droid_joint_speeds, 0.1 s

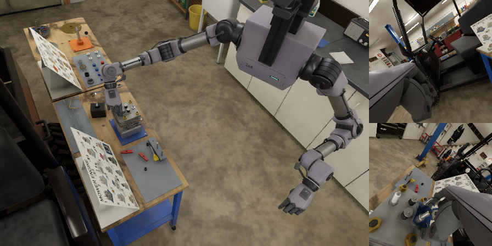R joints 17 51 62 86 -80 -84, 447 -577 175, 6 -1 -100, 53 85 2, 31, tips 15 15 124, 23 78 125, 5 44 69, -12 41 61, -27 39 55. L joints -25 41 123 23 -36 23, 435 359 236, 32 -14 -94, -94 9 -34, 0, tips 21 -44 80, 20 -47 125, 5 -44 74, -11 -40 66, -27 -37 60. Torso joints 636. Base. Camera 1035 166 1256, -55 -30 -78, -57 81 9

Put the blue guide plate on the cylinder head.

[-0.01, 0.00, 0.01, 0.01, 0.00, 0.00, 0.83, 0.000, 0.000, 0.000, 0.000, 0.000, 0.000, 0.000, 0.000, 0.000, 0.000, 0.000, 0.000, 0.000, 0.000, 0.000, -0.01, 0.00, 0.00, -0.01, 0.01, 0.01, 1.00, 0.000, 0.000, 0.000, 0.000, 0.000, 0.000, 0.000, 0.000, 0.000, 0.000, 0.000, 0.000, 0.000, 0.000, 0.000, 0.000, 0.000, 0.000, 0.00]
